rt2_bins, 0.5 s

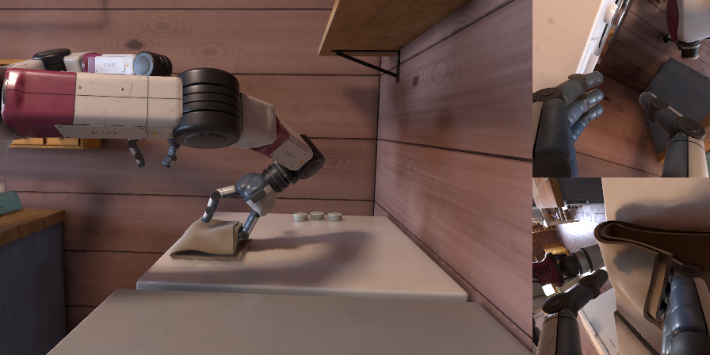R 560 -217 51, -56 52 -64, 47 -44 -77, 32, tips 0 -25 145, 23 24 146, 0 24 146, -23 23 146. L 554 52 171, 0 0 -100, -94 35 0, 44, tips 0 32 145, 23 -30 146, 0 -30 146, -23 -31 146. Camera 47 -947 262, 66 74 -12, 75 -66 2

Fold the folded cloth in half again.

0 136 120 128 128 128 128 189 128 128 128 128 128 128 128 128 128 128 128 128 128 128 128 128 128 128 163 128 128 128 128 128 128 128 128 128 128 128 128
